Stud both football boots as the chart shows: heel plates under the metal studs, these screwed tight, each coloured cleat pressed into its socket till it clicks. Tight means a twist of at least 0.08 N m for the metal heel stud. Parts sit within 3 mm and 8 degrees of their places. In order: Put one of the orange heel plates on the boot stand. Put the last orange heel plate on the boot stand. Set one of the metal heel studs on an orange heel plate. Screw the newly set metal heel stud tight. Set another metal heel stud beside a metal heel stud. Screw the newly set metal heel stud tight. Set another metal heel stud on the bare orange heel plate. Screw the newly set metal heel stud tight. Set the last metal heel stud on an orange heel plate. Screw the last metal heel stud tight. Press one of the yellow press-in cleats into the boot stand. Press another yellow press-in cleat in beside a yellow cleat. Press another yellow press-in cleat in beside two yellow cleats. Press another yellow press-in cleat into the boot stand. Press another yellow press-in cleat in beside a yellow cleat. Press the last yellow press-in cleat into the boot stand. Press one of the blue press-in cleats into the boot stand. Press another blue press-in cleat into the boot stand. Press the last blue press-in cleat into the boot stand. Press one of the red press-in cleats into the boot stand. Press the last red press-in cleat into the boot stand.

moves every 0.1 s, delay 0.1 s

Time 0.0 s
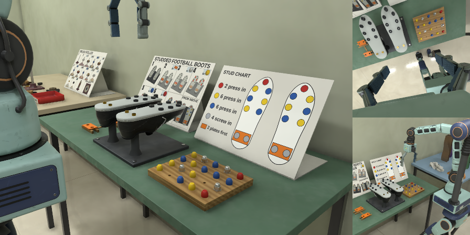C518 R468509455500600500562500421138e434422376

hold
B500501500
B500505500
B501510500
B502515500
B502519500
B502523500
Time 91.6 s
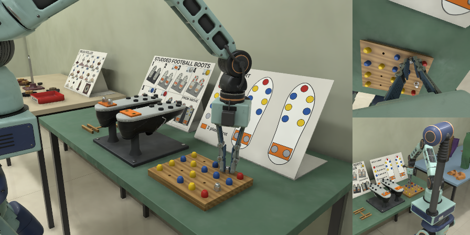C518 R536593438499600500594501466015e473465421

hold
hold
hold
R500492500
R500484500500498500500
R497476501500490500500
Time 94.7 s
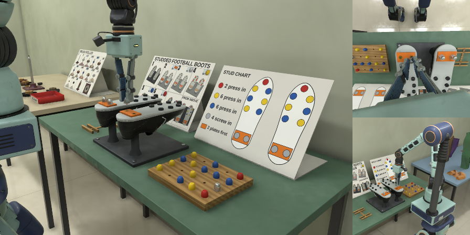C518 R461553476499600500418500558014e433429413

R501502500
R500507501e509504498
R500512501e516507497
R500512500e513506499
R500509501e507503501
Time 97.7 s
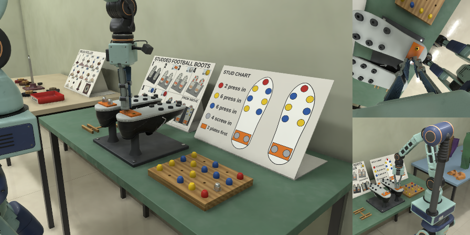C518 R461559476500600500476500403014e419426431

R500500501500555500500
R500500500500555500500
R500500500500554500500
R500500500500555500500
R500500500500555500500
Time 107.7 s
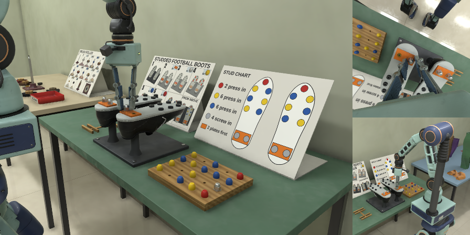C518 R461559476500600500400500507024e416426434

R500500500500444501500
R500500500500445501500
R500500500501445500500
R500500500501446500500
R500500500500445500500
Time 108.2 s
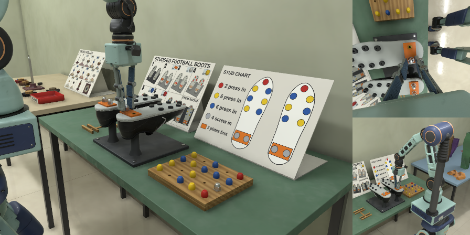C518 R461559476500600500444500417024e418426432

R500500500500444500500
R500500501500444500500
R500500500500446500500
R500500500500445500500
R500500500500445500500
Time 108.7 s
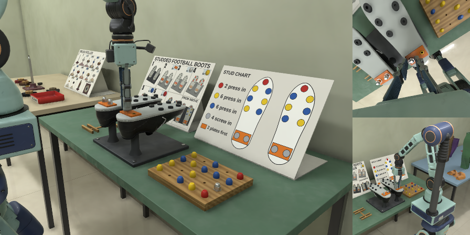C518 R461559476500600500544500410024e420426430

R500500500500445501500
R500500500500445501500
R500500500501445500500
R500500499501446500500e507501491
R500500499500446500500
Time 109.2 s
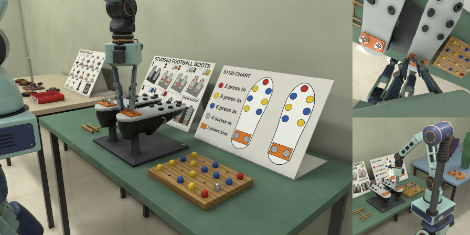C518 R461559476500600500600500494024e423426427

R501501499500446500500
R500500500500446500500
R500500500500445500500
R500500500501445500500
R500500500501445500500
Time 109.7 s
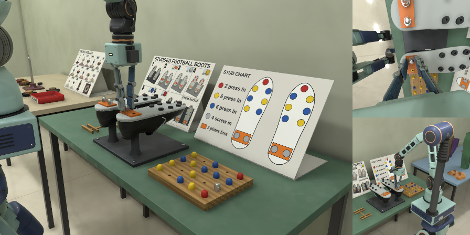C518 R461559476499600500547500588024e428427422

R500500500500445500500
R500500501500444500500
R500500500500445500500
R500500500501446500500e514505487
R500500500501446500500
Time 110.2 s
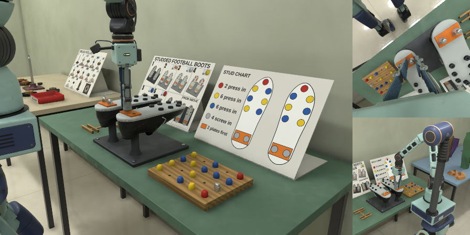C518 R461559476500600500446500584024e434429417

R500501500500458500500
R500501500500480500500
hold
hold
hold
R500500500500501500475
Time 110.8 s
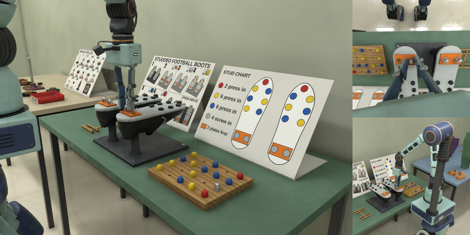C518 R461559476500600500418500558024e437431414

hold
hold
hold
hold
hold
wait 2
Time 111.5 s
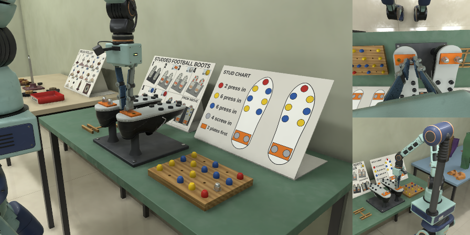C518 R461559476500600500419500558015e437431414

hold
hold
R499500500500512500500
R499500500500534500500
R499500500500549500500
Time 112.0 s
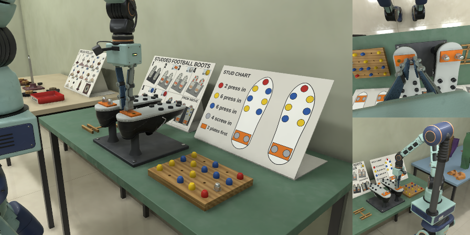C518 R461559476500600500435500576014e435430416

R499499500499553500500
R500499500499554500500
R500499500500554500500
R499499500500553500500
R499499500499553501500
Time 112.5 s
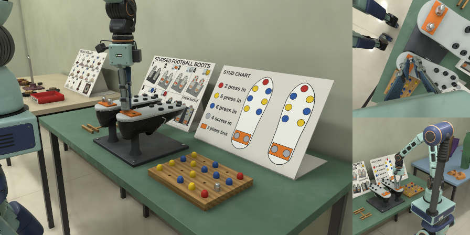C518 R461559476500600501521500598014e430428421

R500499500499555501500
R500499500500554500500
R500499500500553500500
R500499500499554500500
R500499500499554500500
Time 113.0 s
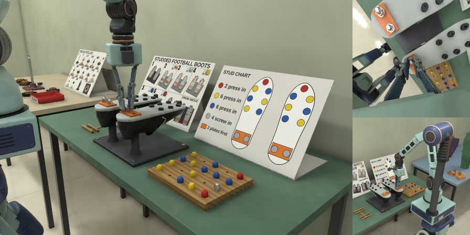C518 R461559476499600500595500532014e425427425

R499499499500554500500
R499499499500554500500
R499499500499554501500
R499499500499554501500
R499499500500554500500
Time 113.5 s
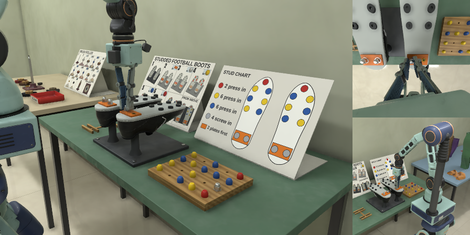C518 R461559476499600500569500428014e422426429

R499499500500553500500
R499499500500554500500
R499499500500554500500
R499499500500555500500
R499499500500553501500
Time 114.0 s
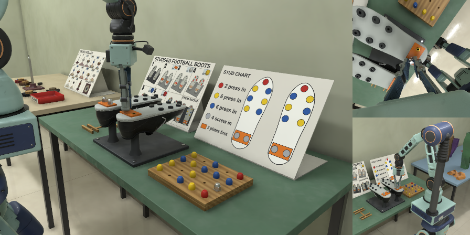C518 R461559476500600500483500401014e419426431

R499499500500553501500
R499499500499554500500
R499499501499554500500
R499499500500554500500
R499499500500554500500
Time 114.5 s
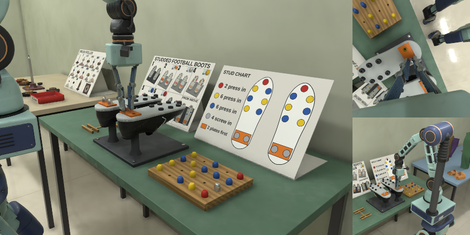C518 R461559476500600500407500463014e417426434

R499500501500553500500
R499500501500554501500e499500502
R499500501500546501500
R499500501500530500500
R499499501500520500500
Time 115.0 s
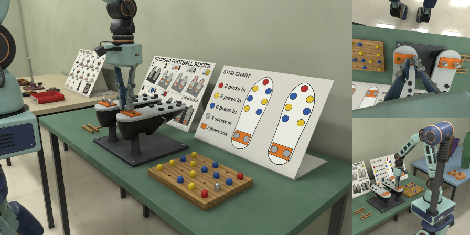C518 R461559476500600500417500555014e415426436

R500499501500515500500
R500499501500511500500
R500500500500498500500
hold
hold
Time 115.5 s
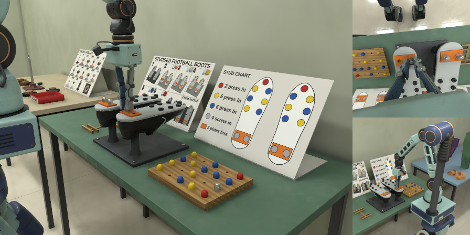C518 R461559476500600500422500563014e415426436

hold
hold
R499500500500500500514
R499500500500500500511
R500500500
hold
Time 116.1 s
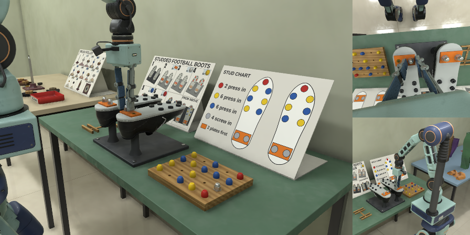C518 R461559476500600500422500562027e414426436

hold
hold
R500489500
R501480499500498500500
R508484491500490500505
R518493483500482500500
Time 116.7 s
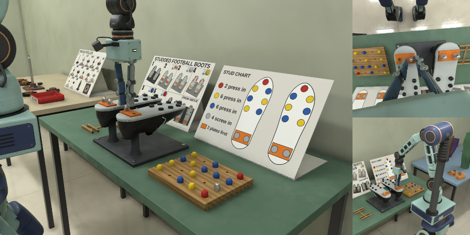C518 R461554475500600500420500560026e412425432

R524497478500477500500
R526496476500474500497
R527498476500471500500
R528500477499469500500
R527502476499468500500
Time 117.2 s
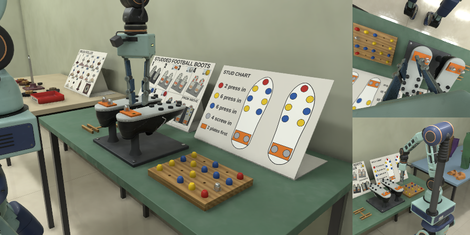C518 R475552463500600501401499516027e418425430

R526503474500467500500
R525505474500465499500
R524507476500464499500
R524510476500462499500
R525511476500461499500
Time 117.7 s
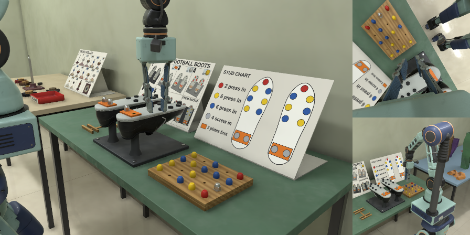C518 R488554451499600500409500459027e426427428

R524512477500462500500
R523513477500462500500
R524513476500461499500
R524512476500461499500
R524512477500461499500
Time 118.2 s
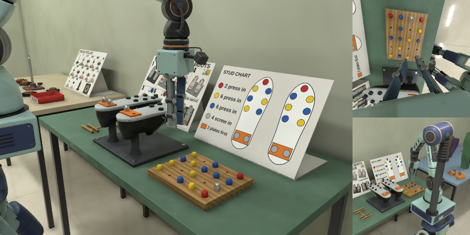C518 R501561438499600500460500408027e438432424

R524513478500461500500
R524512477500462500500
R524513477500463499500
R523515478500465499500e521515478
R523518479500466499500
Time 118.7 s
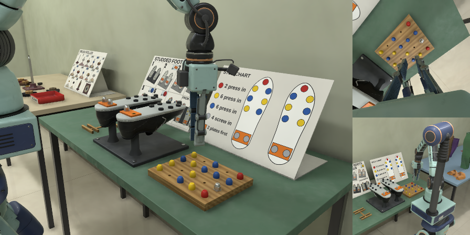C518 R515568426499600500531501405027e451439415

R521520481500468499500
R518522484500469499500
R513523488500471499500
R508522492500473500500
R504518496500475500500
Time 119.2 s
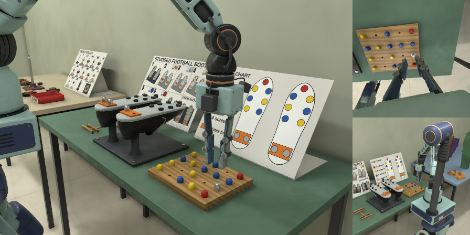C518 R526580416499600500580501440027e462450404

R502514499500479499500
R500509500500488499500
R499506500
hold
R500501500
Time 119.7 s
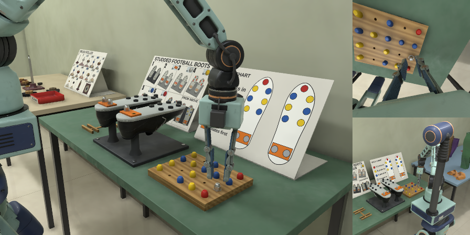C518 R527587415499600500594501467027e466455401

hold
hold
R500507500
R500514499
R500515499
R500511499
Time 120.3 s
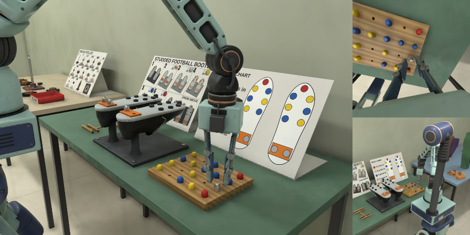C518 R527591415499600500594501467027e468458401

R500506500
hold
hold
hold
R499500500500499500472
hold
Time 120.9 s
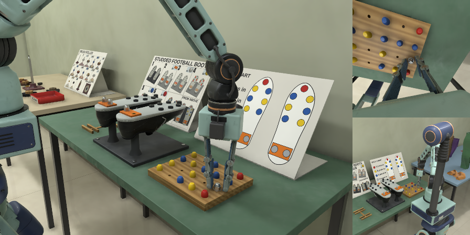C518 R526593415500600500594500467027e469458401

hold
hold
hold
hold
hold
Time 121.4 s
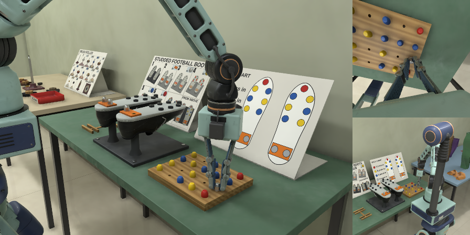C518 R526593415500600500595500468014e469458401

hold
R500492500
R500483500500499500500
R498476502500491500500
R494473505500481500500
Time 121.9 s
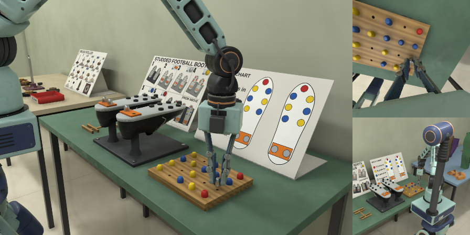C518 R526587415500600500596500473014e466455401

R488471511500475500500
R482471517500472500500
R477474521500470501500
R474478524500468501500
R473481526500466501500
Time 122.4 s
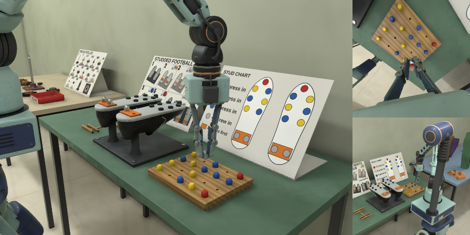C518 R516572424500600500596500527014e455443400

R472481527500464501500
R472482526500464501500
R472481526501463501500
R473481527501461501500
R474482526500462501500
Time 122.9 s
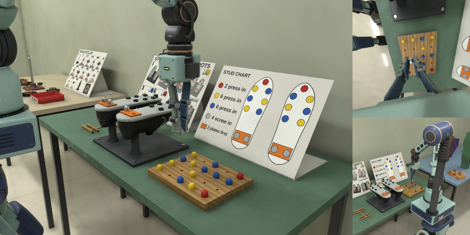C518 R501562437500600500561500579014e446436401

R473482527500461501500e485492498
R473482527501462501500e486493497
R472485526501463501500e488494500
R471490527500463501500e491495501
R470494528500465500500e494497503
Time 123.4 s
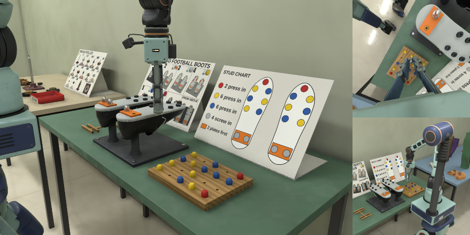C518 R484553453500600500485500599014e436431401

R469497527500467500500
R470499527501469501500
R474502524501472501500
R481503518500474501500
R487503512500478501500
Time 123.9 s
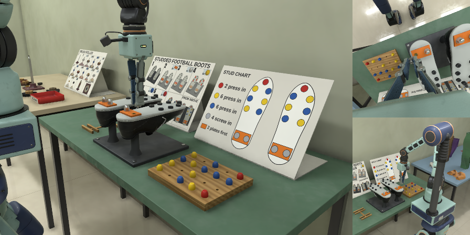C518 R470553466500600500437500578014e436431403

R494502506501487500500
R498501502501496500500
hold
hold
R500506500
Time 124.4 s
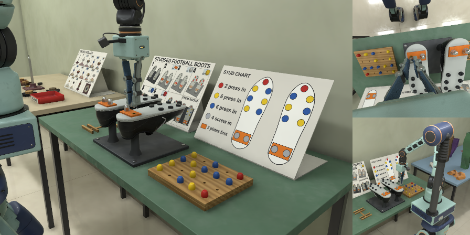C518 R468553468500600500425500567014e438432403

R500512500
R500513500
R500509500
R500505500
R501503500501504499500
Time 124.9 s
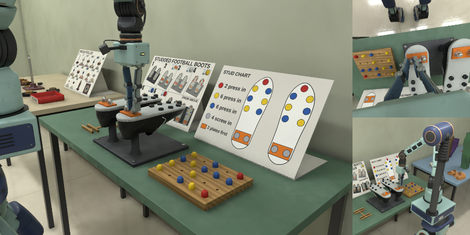C518 R468558468500600500426500567014e442434404

R501502501500523500500
R501502501500544500500
R501502500500553499500
R501502500500556500500
R501502500500556500500
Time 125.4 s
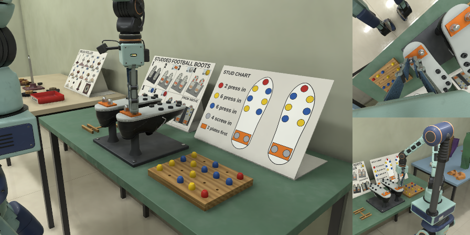C518 R468558468500600500481500598014e437431409

R501501500500556500500
R501502500500556500500
R501502500499556500500
R501502500499555500500
R501502500500555500500
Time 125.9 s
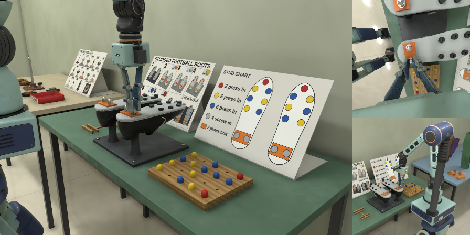C518 R468558468500600500582500558014e429428418

R501501500500557500500
R501501500500557500500
R501501500500555500500
R501501500500555500500
R501501500500556500500
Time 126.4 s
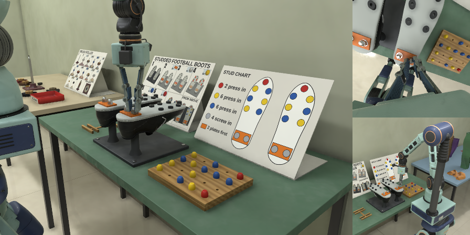C518 R468558468500600501595500468014e426427421

R501501500500556500500
R501501500500555500500
R501501500500556500500
R501501500500555500500
R501501500500556500500
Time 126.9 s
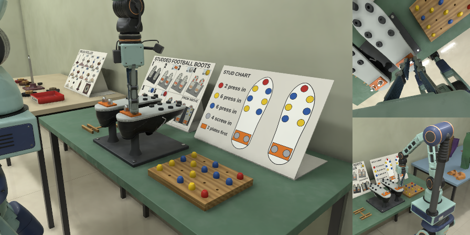C518 R468559468500600500519500402014e423426425

R501501500500556500500e500500503
R501501500500555500500
R501501500500555500500
R501501500500555500500
R501501500500556500500
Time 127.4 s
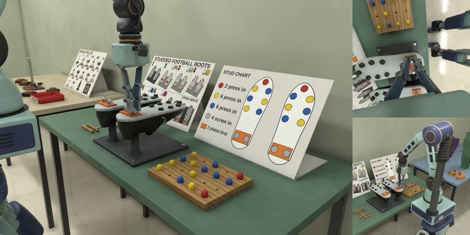C518 R468559468500600500424500435014e421426428

R501501500500555500500
R501501500500556500500
R501501500500555500500
R501501500500556500500
R501501500500552500500
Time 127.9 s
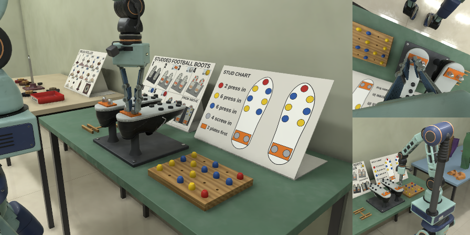C518 R468559468500600500410500543014e419426431

R501501500500532500500
R501501500500512499500
hold
hold
R501501500500500500514
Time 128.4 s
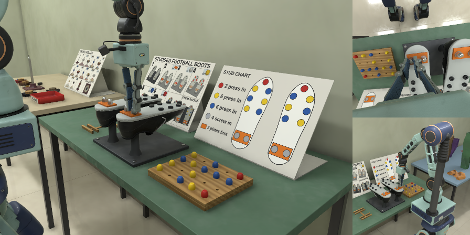C518 R468559468500600500425500567014e418426432

R501501500500500500510
hold
hold
R500500500500496500500
R500500500500477500500
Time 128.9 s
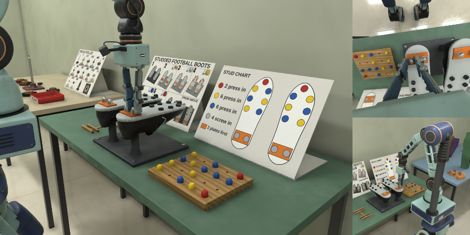C518 R468559468500600500425500566024e418426432

R501500500500456500500
R501499500500446500500
R500500500500445500500
R500500500500445500500
R499500500500446500500
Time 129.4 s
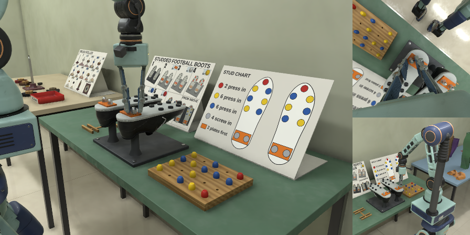C518 R468559468500600500401500485024e420426430

R500500500500446500500
R500500500500444501500e506501492
R500500500500444501500
R500500500501445500500
R499500500501446500500
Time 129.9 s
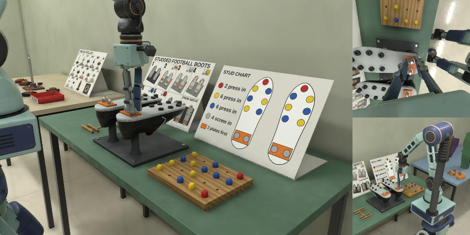C518 R468559468500600500463500407024e422426427

R500500500500446500500
R500500500500446500500
R500500501500445500500
R499500500500446500500
R500500500500445500500
